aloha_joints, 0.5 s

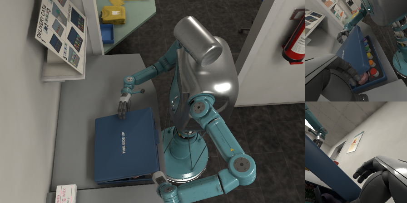R joints 17 12 -34 90 109 -45 -72, 399 80 116, 1 86 -51, 33 48 81, 56, tips 15 11 124, 21 83 125, 4 82 125. L joints 62 117 -76 108 138 -67 -91, 241 488 202, 0 0 -100, -38 93 0, 31, tips 15 -24 124, 21 -70 125, 4 -69 125. Torso joints 378. Base. Camera 337 839 1454, -6 -54 -84, -100 5 4
[1.087, 2.038, -1.330, 1.884, 2.414, -1.168, -1.588, 0.32, 0.015, -0.024, 0.124, 0.021, -0.070, 0.125, 0.004, -0.069, 0.125, 0.305, 0.203, -0.589, 1.572, 1.897, -0.784, -1.251, 0.58, 0.015, 0.011, 0.124, 0.021, 0.083, 0.125, 0.004, 0.082, 0.125, 0.378, 0.000, 0.000, 0.000]

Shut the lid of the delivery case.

[1.087, 2.038, -1.330, 1.885, 2.414, -1.167, -1.587, 0.32, 0.015, -0.024, 0.124, 0.022, -0.070, 0.125, 0.004, -0.070, 0.126, 0.280, 0.202, -0.581, 1.568, 1.885, -0.792, -1.334, 0.56, 0.015, 0.013, 0.124, 0.021, 0.082, 0.126, 0.004, 0.082, 0.126, 0.378, 0.000, 0.000, 0.000]
